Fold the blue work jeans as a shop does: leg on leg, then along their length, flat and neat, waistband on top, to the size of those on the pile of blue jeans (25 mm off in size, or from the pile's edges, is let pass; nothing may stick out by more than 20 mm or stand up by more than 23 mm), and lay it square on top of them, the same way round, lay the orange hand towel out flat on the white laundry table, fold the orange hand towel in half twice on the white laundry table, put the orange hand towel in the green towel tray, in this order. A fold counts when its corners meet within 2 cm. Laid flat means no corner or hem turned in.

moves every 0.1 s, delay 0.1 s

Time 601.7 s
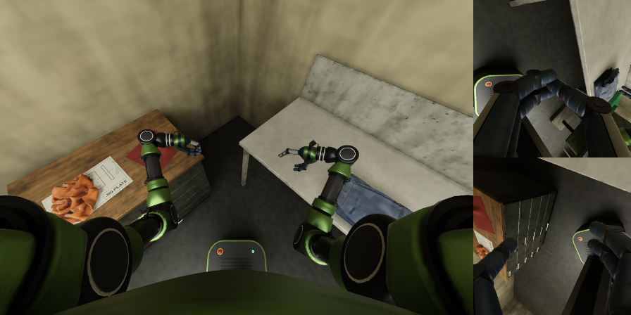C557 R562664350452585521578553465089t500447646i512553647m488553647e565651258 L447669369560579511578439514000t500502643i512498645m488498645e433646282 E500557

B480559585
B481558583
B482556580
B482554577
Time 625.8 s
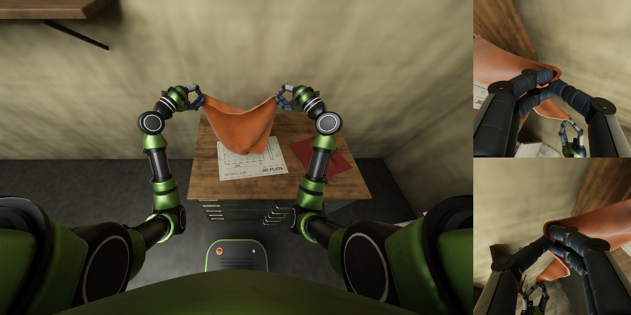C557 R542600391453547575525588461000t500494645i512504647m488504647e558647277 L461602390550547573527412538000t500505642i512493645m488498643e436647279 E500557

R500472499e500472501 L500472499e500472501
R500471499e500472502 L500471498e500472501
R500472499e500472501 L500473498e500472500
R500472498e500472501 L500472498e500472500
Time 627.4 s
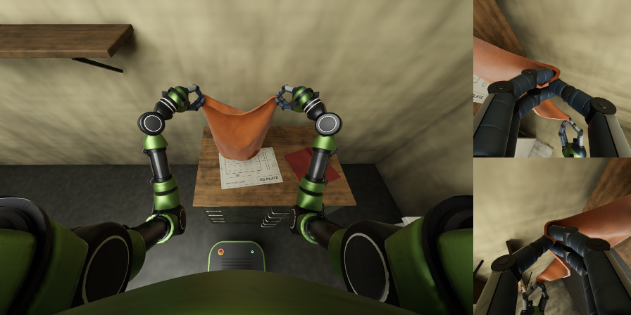C557 R542601390453547575525588460000t500494645i512504647m488504647e558647277 L461603390550547573527412538000t500505642i512493645m488498643e436647279 E500557

hold
hold
hold
hold
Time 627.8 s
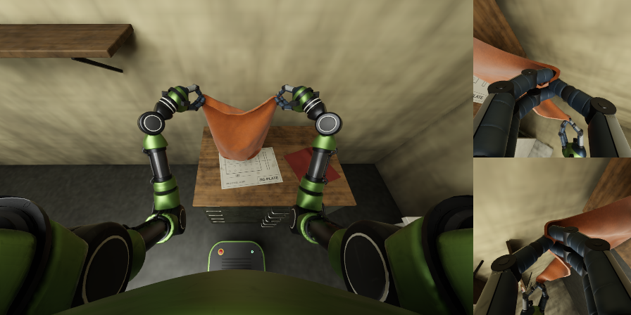C557 R542601390453547575525588460000t500494645i512504647m488504647e558647277 L461603390550547573527412538000t500505642i512493645m488498643e436647278 E500557

hold
hold
hold
hold
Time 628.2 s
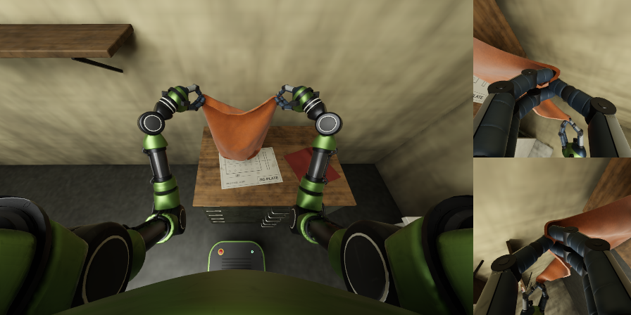C557 R542601390453547575525588461000t500494645i512504647m488504647e558647277 L461603390550547573527412538000t500505642i512493645m488498643e436647279 E500557

hold
hold
hold
hold
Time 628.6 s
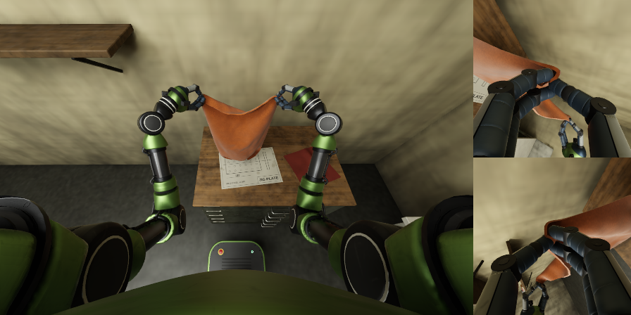C557 R542601390453547575525588461000t500494645i512504647m488504647e558647277 L461603390550547573527412538000t500505642i512493645m488498643e436647278 E500557

hold
hold
hold
hold
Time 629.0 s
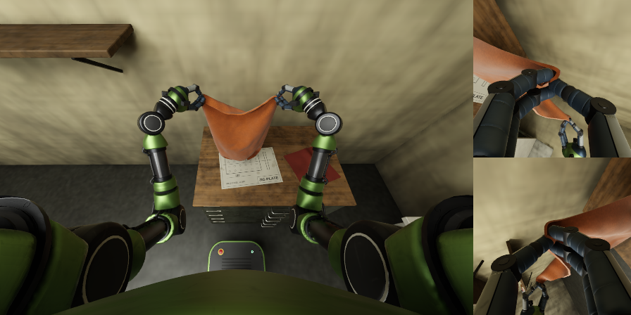C557 R542601390453547575525588461000t500494645i512504647m488504647e558647277 L461603390550547573527412538000t500505642i512493645m488498643e436647279 E500557

hold
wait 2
R501497498 L498497498
R502494498 L497494498501500499500
R504490498501500501500 L495490498502501499500
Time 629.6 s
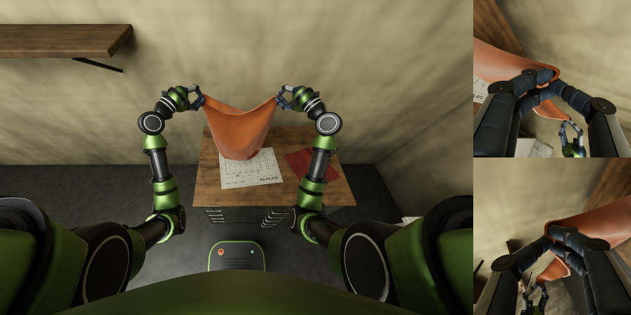C557 R543601390453547575525588461000t500494645i512504647m488504647e558647277 L461602390550547573527412538000t500505642i512493645m488498643e436647279 E500557

R505486498502499502500 L494487498503501498500
R507482497503499502500 L492483497503502498500
R509479497504498502500 L491480497503502497500
R510476497504498502500 L489477497504502497500
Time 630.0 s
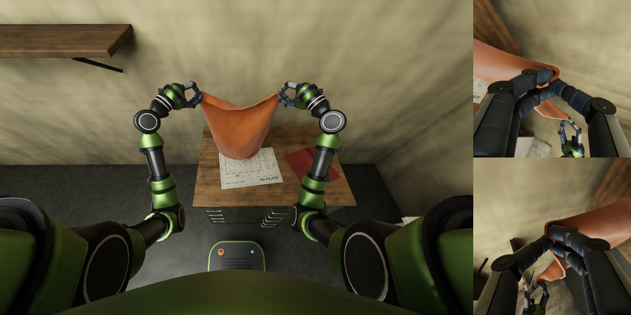C557 R544596390452544576524590463000t500494645i512504647m488504647e559646278 L459598390552544573526410535000t500505642i512493645m488498643e435646280 E500557

R510476498504498502500 L489477497504502497500
R509478497503499502500 L490478497504502498500
R508482497503499502500 L491481497503502498500
R506485497 L492485497503502498500
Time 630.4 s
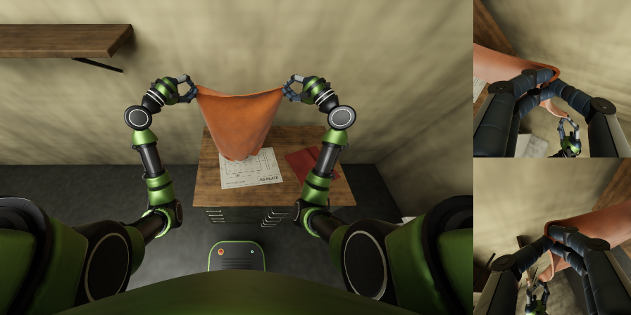C557 R547589390450540576522592467000t500494645i512504647m488504647e562645282 L456591390555539573524408531000t500505642i512493645m488498643e432645283 E500557

R504489497502499502500 L494488497
hold
L498495498
R501498498
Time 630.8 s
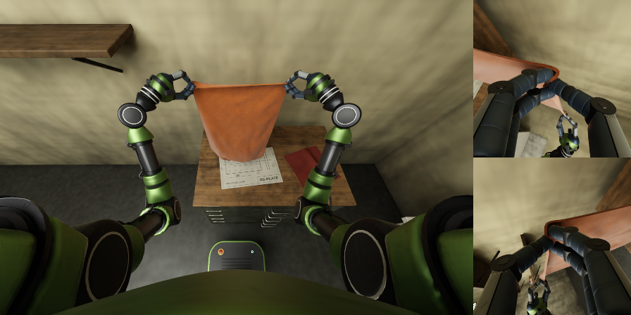C557 R549586389448538577521592468000t500494645i512504647m488504647e563644283 L454588389557537573523407529000t500505642i512492645m488498643e431644285 E500557

hold
hold
hold
hold
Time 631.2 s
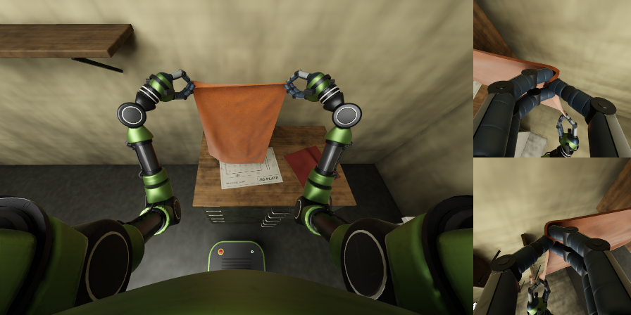C557 R549586389448538577521593469000t500494645i512504647m488504647e563644283 L454587389557537573523407529000t500505642i512492645m488498643e431644285 E500557

hold
hold
hold
hold
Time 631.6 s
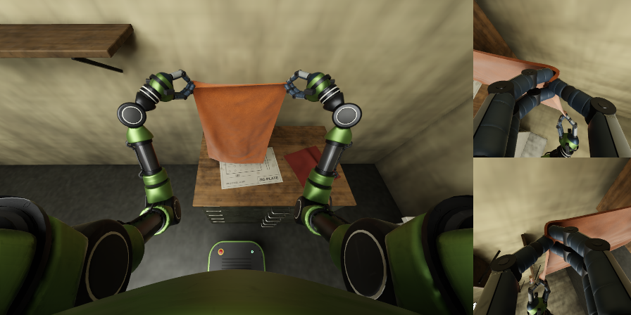C557 R549586389448538577521593469000t500494645i512504647m488504647e563644283 L454587389557537573523407529000t500505642i512492645m488498643e431644285 E500557

hold
hold
hold
hold
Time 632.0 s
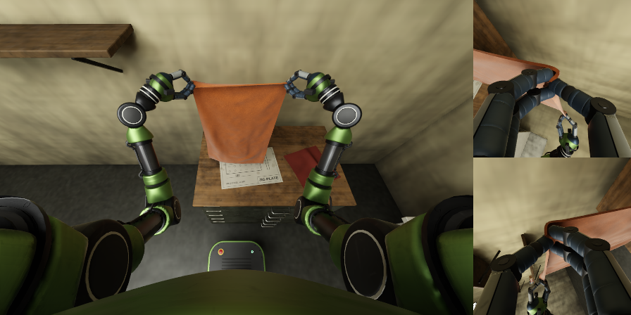C557 R549586389448538577521593469000t500494645i512504647m488504647e563644283 L454587389557537573523407529000t500505642i512492645m488498643e431644285 E500557

hold
hold
hold
hold
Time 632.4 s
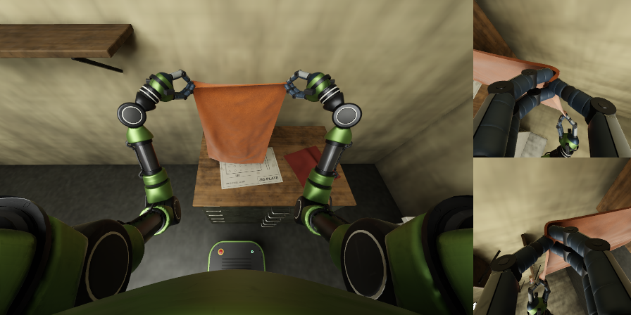C557 R549586389448538577521593469000t500494645i512504647m488504647e563644283 L454587389557537573523407529000t500505642i512492645m488498643e431644285 E500557

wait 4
B500499498
B499498493
B498496485
L501499498 B497493477
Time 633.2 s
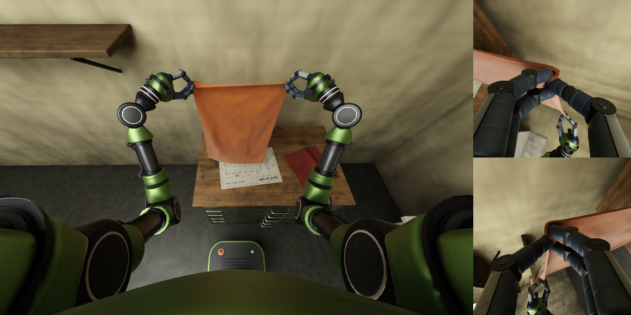C557 R549586389448538577521593469000t500494645i512504647m488504647e564644283 L454588389557537573523407529000t500505642i512492645m488498643e431644285 E500557

B496491469
B495489462
B495486454
B494484448
